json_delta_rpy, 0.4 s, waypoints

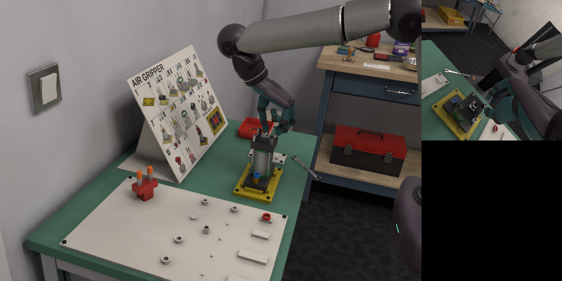R 473 -18 175, 0 0 -100, -97 -26 0, 15, tips 15 32 125, 24 62 126, 6 61 125, -10 41 66, -22 40 59. Base. Camera 344 881 588, 27 -85 -46, -94 -33 6

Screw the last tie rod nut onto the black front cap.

{"arm": {"position": {"x": 1.5, "y": 5.2, "z": 2.0}, "rotation": {"roll": 0.0, "pitch": 0.1, "yaw": 21.4}, "grip": 0.18, "thumb": {"thumb_x": 0.0, "thumb_y": -1.0, "thumb_z": 0.0}, "index": {"index_x": 0.0, "index_y": 0.5, "index_z": -0.3}, "middle": {"middle_x": 1.0, "middle_y": 2.0, "middle_z": 0.0}, "ring": {"ring_x": 0.0, "ring_y": 0.0, "ring_z": 0.1}, "little": {"little_x": 0.2, "little_y": 0.0, "little_z": 0.1}}}
